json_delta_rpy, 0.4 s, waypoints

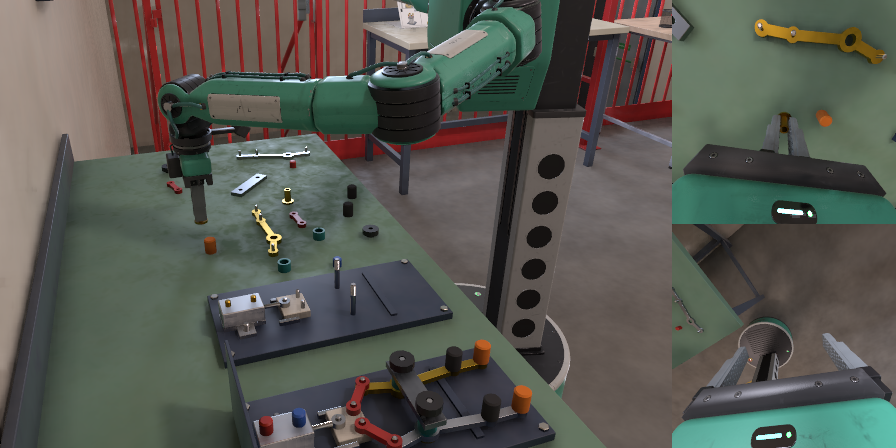R 456 -322 1143, -1 0 -100, -9 -100 0, 110. L 662 407 909, 1 0 -100, -26 97 0, 12. Base. Camera 471 1393 1397, -5 -88 -47, -100 6 0

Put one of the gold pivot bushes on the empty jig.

{"right": {"position": {"x": -0.6, "y": -0.1, "z": 0.3}, "rotation": {"roll": 0.0, "pitch": -0.1, "yaw": 0.0}}, "left": {"position": {"x": -58.3, "y": 63.1, "z": 58.9}, "rotation": {"roll": -0.1, "pitch": 0.1, "yaw": 0.1}, "grip": 0.00}, "base": {"forward": 0.0, "left": -0.1, "turn_left": 0.0}}
